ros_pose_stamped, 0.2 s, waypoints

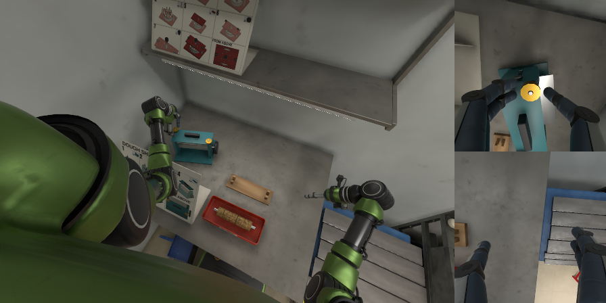R 518 -239 1003, 17 0 -98, 17 -98 3, 126, tips 0 -75 146, 12 74 147, -12 74 147. L 556 564 1022, 0 -1 -100, 100 9 0, 42, tips 0 30 146, 12 -29 146, -12 -29 147. Base. Head 26 57. Camera 97 32 1808, 49 24 -84, 44 -90 0
right_pose: {position: {x: 0.5177, y: -0.2389, z: 1.0032}, orientation: {x: 0.992, y: 0.087, z: 0.087, w: 0.008}}
right_gripper: {position: 0.1261}
right_thumb: {thumb_x: 0.0000, thumb_y: -0.0749, thumb_z: 0.1456}
right_index: {index_x: 0.0115, index_y: 0.0736, index_z: 0.1467}
right_middle: {middle_x: -0.0115, middle_y: 0.0736, middle_z: 0.1467}
left_pose: {position: {x: 0.5559, y: 0.5644, z: 1.0222}, orientation: {x: 0.675, y: 0.738, z: -0.003, w: 0.002}}
left_gripper: {position: 0.0422}
left_thumb: {thumb_x: 0.0000, thumb_y: 0.0303, thumb_z: 0.1457}
left_index: {index_x: 0.0115, index_y: -0.0292, index_z: 0.1464}
left_middle: {middle_x: -0.0115, middle_y: -0.0288, middle_z: 0.1468}
base: {forward: 0.0000, left: 0.0000, turn_left: 0.000}
head: {pan: 0.451, tilt: 0.999}

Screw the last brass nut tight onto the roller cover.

right_pose: {position: {x: 0.5179, y: -0.2390, z: 1.0031}, orientation: {x: 0.992, y: 0.087, z: 0.088, w: 0.007}}
left_pose: {position: {x: 0.5561, y: 0.5648, z: 1.0221}, orientation: {x: 0.558, y: 0.830, z: 0.002, w: 0.000}}
left_gripper: {position: 0.0423}
left_thumb: {thumb_x: 0.0000, thumb_y: 0.0304, thumb_z: 0.1456}
left_index: {index_x: 0.0115, index_y: -0.0300, index_z: 0.1463}
left_middle: {middle_x: -0.0115, middle_y: -0.0287, middle_z: 0.1468}
base: {forward: 0.0001, left: 0.0000, turn_left: 0.000}
head: {pan: 0.448, tilt: 0.999}
